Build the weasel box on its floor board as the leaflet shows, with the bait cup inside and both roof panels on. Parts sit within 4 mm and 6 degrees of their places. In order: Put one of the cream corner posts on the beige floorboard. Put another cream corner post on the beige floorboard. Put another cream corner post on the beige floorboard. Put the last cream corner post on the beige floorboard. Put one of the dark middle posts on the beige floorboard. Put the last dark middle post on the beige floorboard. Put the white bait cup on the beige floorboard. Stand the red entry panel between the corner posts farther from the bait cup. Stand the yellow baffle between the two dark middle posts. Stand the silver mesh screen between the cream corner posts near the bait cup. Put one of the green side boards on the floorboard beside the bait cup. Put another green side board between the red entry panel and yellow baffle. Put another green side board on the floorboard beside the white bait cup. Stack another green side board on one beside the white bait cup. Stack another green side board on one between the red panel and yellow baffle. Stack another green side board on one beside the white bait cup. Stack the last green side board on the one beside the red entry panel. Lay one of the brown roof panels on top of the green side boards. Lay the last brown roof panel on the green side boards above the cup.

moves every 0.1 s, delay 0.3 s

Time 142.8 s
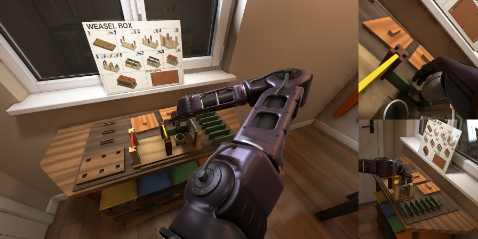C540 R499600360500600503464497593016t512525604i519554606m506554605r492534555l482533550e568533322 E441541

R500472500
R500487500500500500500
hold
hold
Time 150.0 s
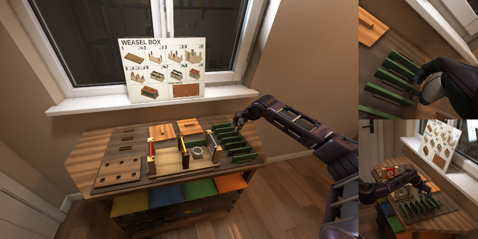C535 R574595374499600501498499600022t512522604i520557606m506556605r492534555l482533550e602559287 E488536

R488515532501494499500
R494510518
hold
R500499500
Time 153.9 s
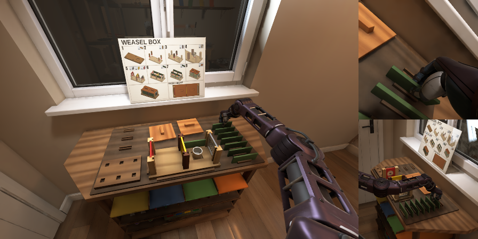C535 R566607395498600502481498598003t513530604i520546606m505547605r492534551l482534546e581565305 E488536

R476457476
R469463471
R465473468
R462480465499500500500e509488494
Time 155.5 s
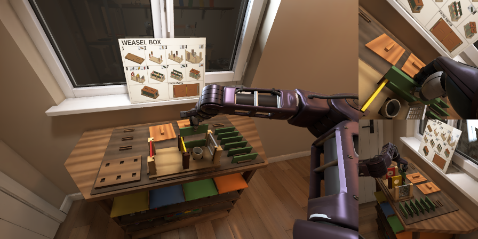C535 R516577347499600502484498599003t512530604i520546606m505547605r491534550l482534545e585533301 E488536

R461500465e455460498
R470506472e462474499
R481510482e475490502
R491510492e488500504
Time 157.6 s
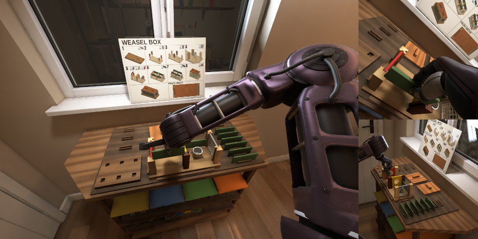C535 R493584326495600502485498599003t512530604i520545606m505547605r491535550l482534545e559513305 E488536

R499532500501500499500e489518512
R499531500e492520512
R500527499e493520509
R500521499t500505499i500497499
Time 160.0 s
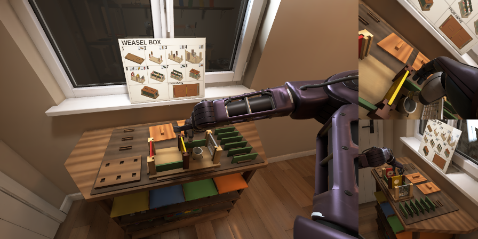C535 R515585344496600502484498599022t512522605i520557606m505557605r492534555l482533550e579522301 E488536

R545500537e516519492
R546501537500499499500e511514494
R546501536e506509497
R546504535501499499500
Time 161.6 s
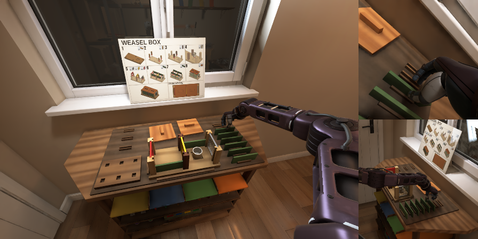C535 R567605386498600501481499598022t512522605i520557606m505557605r492534556l482533550e590546300 E488536

R500515498e499505501
R500511498
R500505499501500500500
hold
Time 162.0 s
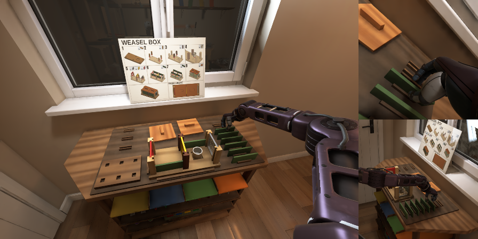C535 R567608386498600501481499598022t512522605i520557606m505557605r492534556l482533550e590547300 E488536

hold
Rt500506500i500493500m500495500
hold
Rt500506500i500492499m500494500
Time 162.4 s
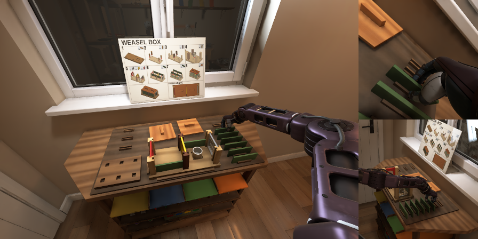C535 R568610386498600502481498598022t512522605i520557606m505557605r492534556l482533550e589548301 E488536

Rt500505500i500492499m500494500
Rt500505500i500493500m500494500
Rt500505500i500494500m500494500
Rt500500499i499500499m500494499
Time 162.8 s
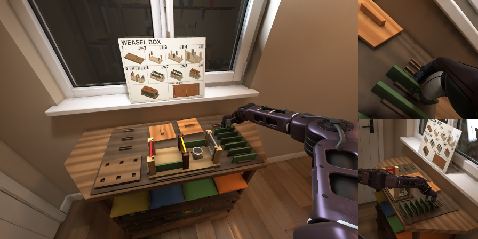C535 R568610386498600502481498598009t513528605i520549606m505551606r492534556l482533550e589548300 E488536

Rt500507498i498495498m500498499r500500499
R499499499t501510497i498495498m500499498r500500497l500500498
R499489498
R498477497t501510497i500497499l501500498
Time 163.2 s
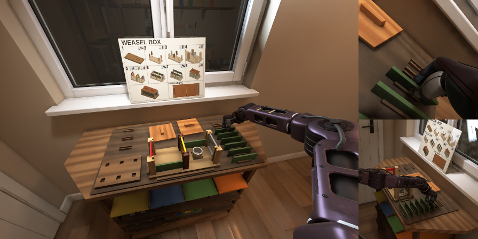C535 R568610386498600502481498598004t512529606i521546607m506546606r492534556l482533550e590548301 E488536

R494465495r500500498l501500498
R487459493
R474460489i499498499m499497499r500500498l500500498
R462464484e499478496
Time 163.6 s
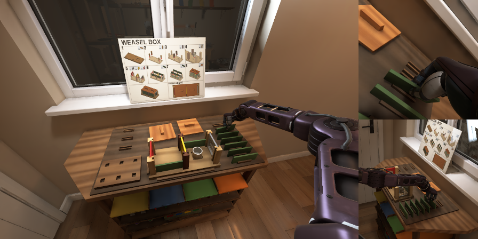C535 R567605385498600502481498598003t511529605i520543606m506547605r492534553l482533548e590546300 E488536

R454473479e495478500
R450479477499501500500
R447486477t503509497r500501499l500501499
R447489477
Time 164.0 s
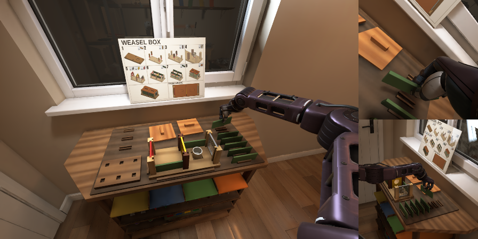C535 R556590381498600502481498598003t511530605i520543606m505547605r492534551l482533546e591539298 E488536

R446490476500500500500
R447491475e480486510
R447492475500501500500e475483511
R446492475e471483512
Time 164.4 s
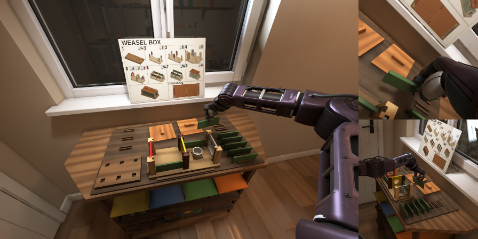C535 R536585372499600501482498598003t511529605i520543606m505547605r492535550l482534545e587532299 E488536

R447491475e469485512
R447490475e467485511
R448490475500501500500
R450492476
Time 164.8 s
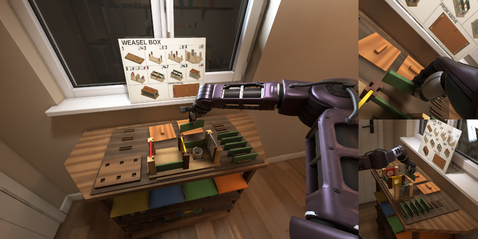C535 R515581362499600502483498599003t511529605i520543606m505547605r492535550l482534545e578526304 E488536

R457497480
R466503485t504509498i500499499
R481506492
R493506496
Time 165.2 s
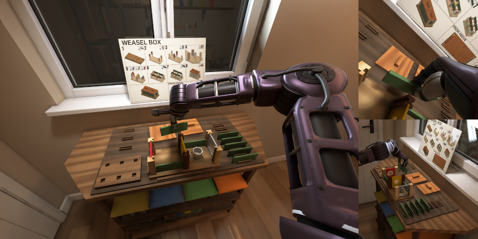C535 R495578353499600502484498599003t511529605i520543606m505547605r492535550l482534545e563521308 E488536

hold
hold
hold
hold
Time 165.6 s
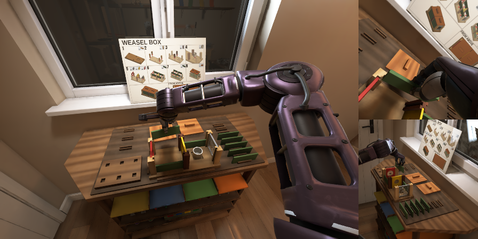C535 R488580350499600502484498599003t512529605i520543606m505547605r492535550l482534545e556521310 E488536

R498501500499506500500e493497500
R498502502498511500500
R498503502498509500500
hold
R500501499
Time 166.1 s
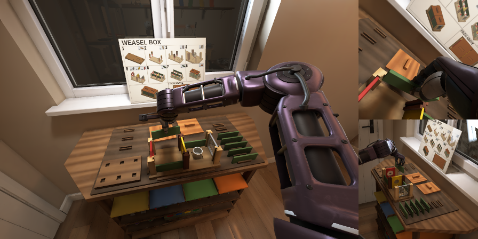C535 R488580350499600501485498599003t512529605i520544606m505547605r492535550l482534545e555520310 E488536

hold
hold
hold
R499500499500501500500
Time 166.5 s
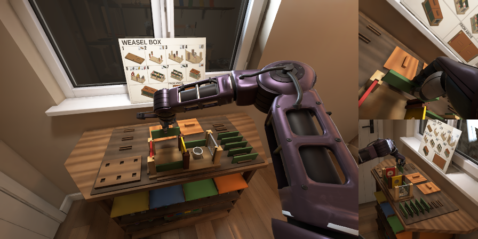C535 R488582351499600499494501600003t512529605i520544606m505547605r492535550l482534545e553520311 E488536

R498501499500502500500
R498502499500502500500
R499502499
R499502499
R499503499
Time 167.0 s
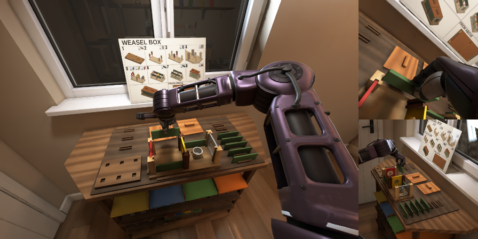C535 R488582351498600499496501600003t512529605i520544606m505547605r492535550l482534545e552520311 E488536

R499502499
hold
hold
R500509499
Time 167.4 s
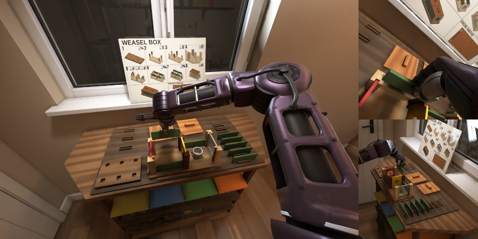C535 R488583351499600499497501600003t512529605i520544606m505547605r492535550l482534545e552521311 E488536

R500519499
R500528499
R499530499e496513506
R499531498501500500500e495514506
R498531498e495516506
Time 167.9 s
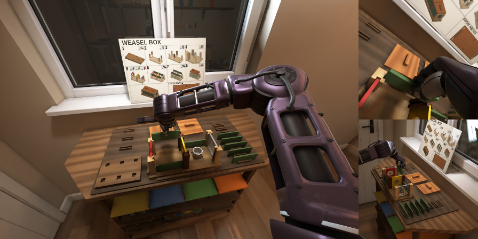C535 R488587351499600499497501600003t512530605i520544606m505547605r492535550l482534545e552523312 E488536

R499528499e497516505
R500522499t502507498m500498499e498513504
R500511499t501502500i500499500m500499500e500507502
Rt500499500i500501500m500501500e499503501
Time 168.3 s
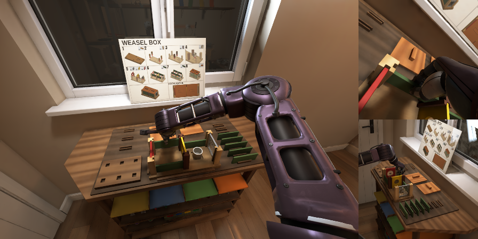C535 R488600351498600500497500600003t512530605i520544606m505547605r492535550l482534545e550529315 E488536

Rt500497500i500503501m500503500
R499499498t500495500i499506501m500506500
Rt501494499i500511499m500506500r500500502l500499502
Rt500498499i500510499r500500503l500499503
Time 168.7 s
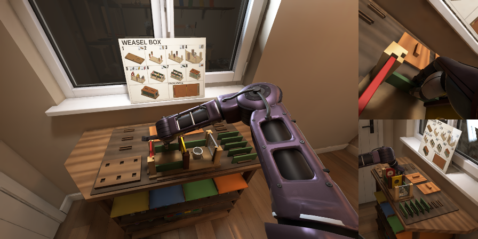C535 R488605351498600500497500600005t512528605i520544606m505547606r492535550l482534545e549533316 E488536

Ri500506499r500500503l500499503
Rt500502500i500502500r500500502l501500503
R499493499i500499500r500500502
R499482499i500499499
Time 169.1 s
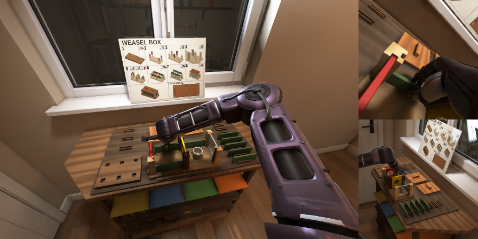C535 R488605351498600500497500600017t513523605i520552606m505553605r492535551l482533547e549533316 E488536

R502470500t500497500i500502499m500503500r500500501l500500501
R507462502t500497500r500499501e513478491
R518462505500499500500e522478488
R531466509500498500500e533483486
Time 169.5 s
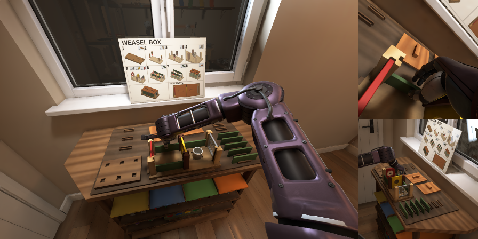C535 R488603350498600500497500600016t513525605i520554606m505554605r492535554l482533549e550531315 E488536

R542476512500498500500e541492485
R548485514500498500500e543500485
R550493515500497500500e543506484
R551498515501497499500e541509483
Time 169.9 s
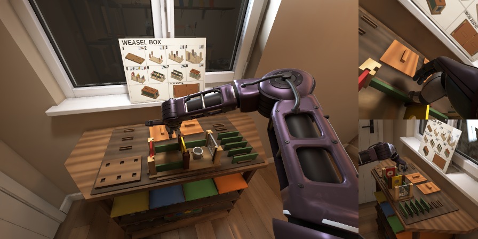C535 R495588353498600500495500600022t512522605i520556605m505557605r492534555l482533550e558524311 E488536

R551501515501497499500e538511483
R551501515501497500500e536512482
R553501515500496500500
R553499516500496500500
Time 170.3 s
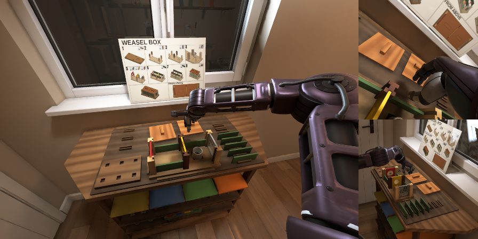C535 R515584359498600500491500600022t512522605i520556605m505557605r492534555l482533550e575525305 E488536

R554500516501497499500e528522483
R552501515501497499500e524521484
R552506515e518517487
R550510515500498500500e513513490
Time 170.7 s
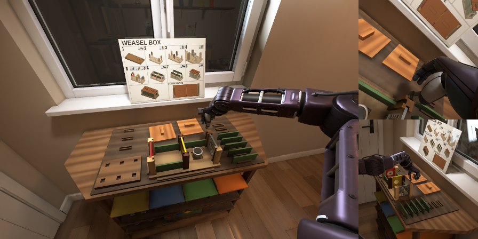C535 R536585366498600500486499599022t512522605i520556605m505557605r492534555l482533550e589530297 E488536

R546519513500498500500e510514493
R539530511501498499500e507515496
R528536508
R515534505
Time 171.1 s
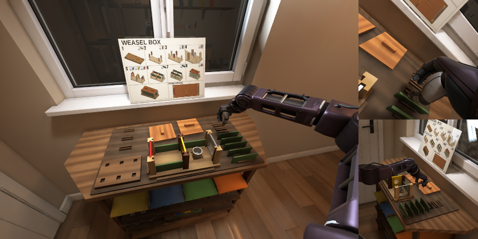C535 R557587373498600501483499599022t512522605i520556605m505557605r492534555l482533550e596537292 E488536

R506525502
R501512500
R499503499
hold
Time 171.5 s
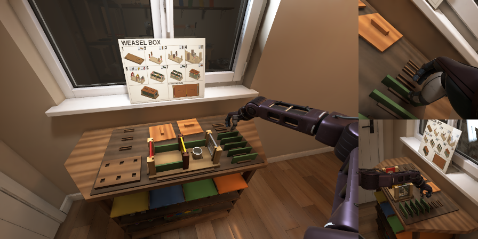C535 R569600376499600501481499598022t512522605i520556605m505557605r492534555l482533550e598543292 E488536

hold
R498508500500499500500
R498516500
R499519500
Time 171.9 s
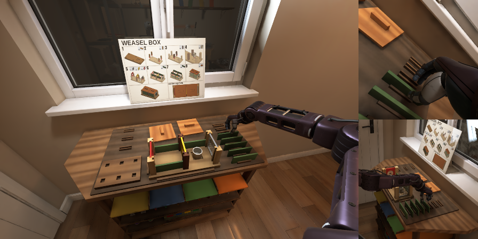C535 R570604377499600501481498598022t512522605i520556605m505557605r492534555l482533550e598545292 E488536

R499514500
R499508499
hold
hold
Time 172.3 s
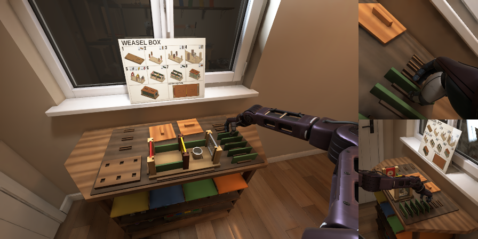C535 R570609377499600501481499598022t512522605i520556605m505557605r492534555l482533550e597546293 E488536

R499499499t500506500i500496501m500495500
hold
Rt500506500i500495500m500494500
Rt500505500i500493500m500494500
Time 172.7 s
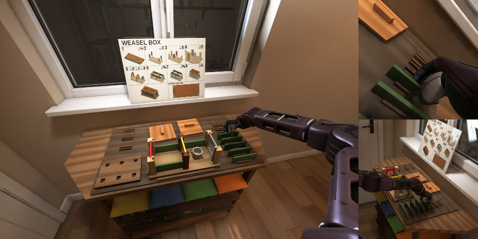C535 R569611377499600501481499598022t512522605i520556605m505557605r492534555l482533550e597547294 E488536

Rt500505500i500493500m500494500
Rt500505500i500493500m500494500
Rt500501499i500494499m500494499
Rt501506498i499496498m500498498
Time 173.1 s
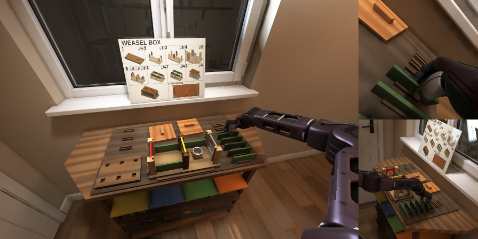C535 R569611377499600501481499598007t513529605i520549606m505549606r492534555l482533550e597547294 E488536

Rt501509497m500498498r500500498l500500498
hold
R499497499m500498499r500500497
R499488499t501507498i499496499l501500498
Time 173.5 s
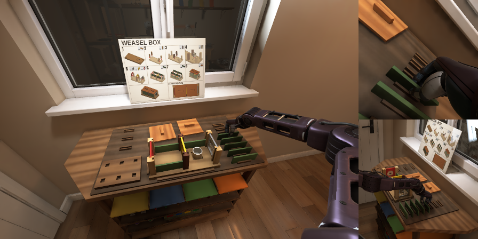C535 R569611377499600501481498598004t513529605i520545606m505546605r492534555l482533550e597547294 E488536

R499477499
R498466498r500501498l500500498e503486494
R495459495
R490454490
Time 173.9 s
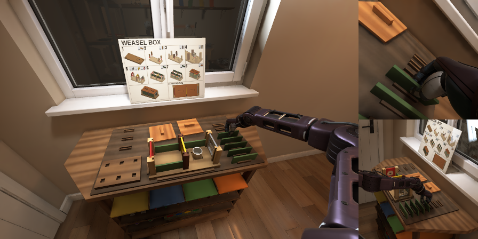C535 R569608377499600501481498598003t513531605i520547606m506547605r492534552l482533547e597547293 E488536

R483454483
R476459476500501500500
R470466471
R466475468
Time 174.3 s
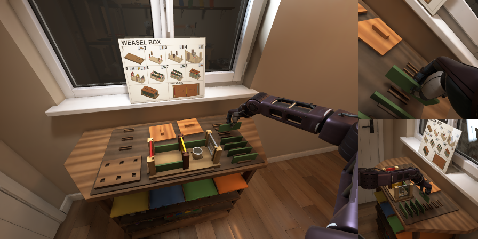C535 R567592374499600502481498598003t513531605i520546606m506547605r492535550l482533546e599541290 E488536

R463482465499501500500e502490494
R462489463r500501499l500501499e500492497
R463494463e499492498
R463498462499501500500
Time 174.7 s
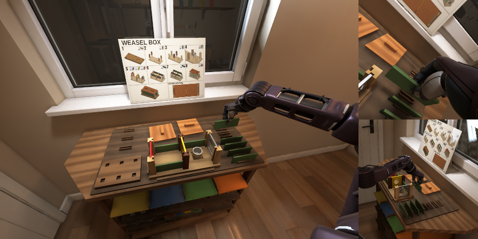C535 R557580365499600502482498598003t513531605i520546606m506547605r492535550l482533546e601537286 E488536

R462499462
R461499462500501500500
R463500463500501500500
R470504469
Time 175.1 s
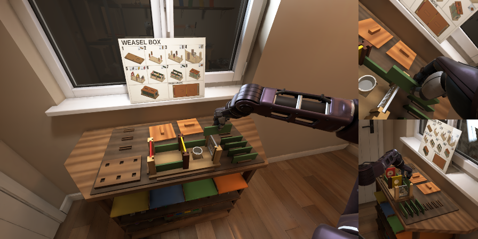C535 R541577348499600502483498599003t513531605i520546606m506547605r492536549l482534545e601534286 E488536

R477508476e490491509
R486508486499500501500
R494506494
hold
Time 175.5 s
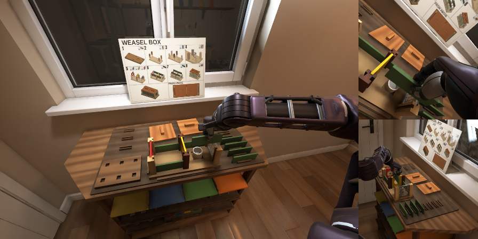C535 R528578335499600502485498599003t513531605i520546606m506547605r492536549l482534545e596530290 E488536

hold
R499500499
hold
hold
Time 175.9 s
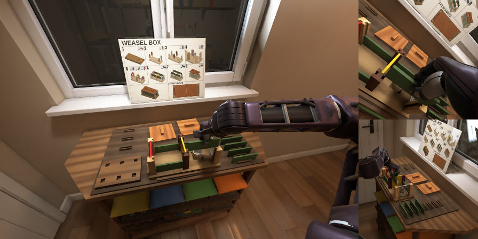C535 R526580333498600501485498599003t513531605i520546606m506547605r492536549l482534545e594529291 E488536

hold
hold
R499500500
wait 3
R498503498501499500500
R498507498501498501500
R498507498
R499505499
R499504499
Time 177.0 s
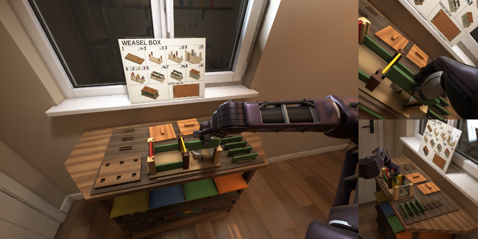C535 R526581333498600502484498599003t513531605i520546606m506547605r492536549l482534545e594529291 E488536

R499504499
hold
hold
hold
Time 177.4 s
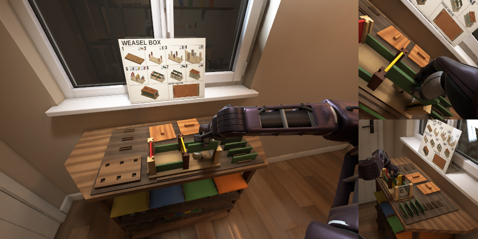C535 R525584332497600502483498599003t513531605i520546606m506547605r492536549l482534545e595531292 E488536

R499509499501500500500
R499520499
R499529499
R499531499
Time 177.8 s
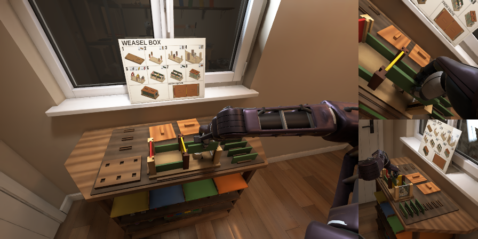C535 R525584332497600502483498599003t513531605i520546606m506547605r492536549l482534545e595531292 E488536

R499532499e496513507
R499531498e498512506
R499527498501500500500e496512506
R500521499t501505499i500497499
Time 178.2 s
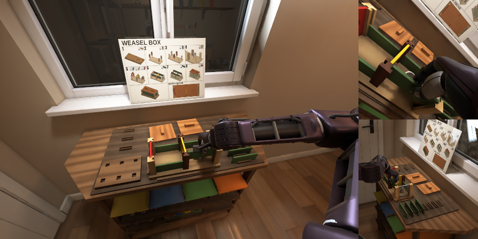C535 R525594332497600503483497598003t513531605i520546606m506547605r492536549l482534545e594536294 E488536

R500511499t500502500i500499500m500499500
Rt500499500i500501500m500501500
Rt500497500i500503500m500503500
Rt500495500i500505500m500505500
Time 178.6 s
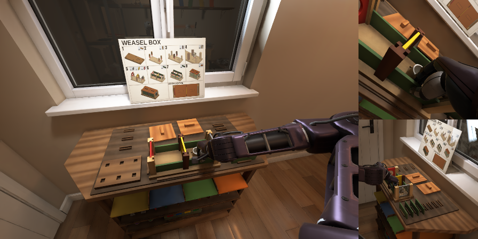C535 R525605332497600503483496598003t513530605i520546606m506547605r492536549l482534545e593540296 E488536

Rt500494499i499508499m500506499r500500502l500499502
R499499500t500497500i500505500m500504500l500499503
Ri500502500r500498503l500499503
R499493499t500501500r500498503l501500503
